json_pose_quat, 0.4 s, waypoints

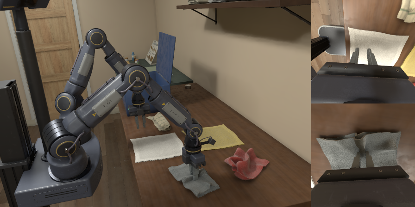R 552 -182 18, 0 0 -100, 20 -98 0, 14. L 402 237 102, 0 0 -100, 100 0 0, 24. Base. Camera 231 -1137 711, 18 93 -33, 97 -21 -8
{"right": {"position": [0.552, -0.182, 0.018], "rotation": [0.002, -0.995, -0.100, 0.000], "gripper": 0.014}, "left": {"position": [0.402, 0.237, 0.102], "rotation": [0.003, 0.707, 0.707, 0.001], "gripper": 0.024}, "base": [0.000, 0.000, 0.000]}

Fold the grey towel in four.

{"right": {"position": [0.550, -0.182, 0.015], "rotation": [-0.002, -0.995, -0.098, 0.002], "gripper": 0.008}}
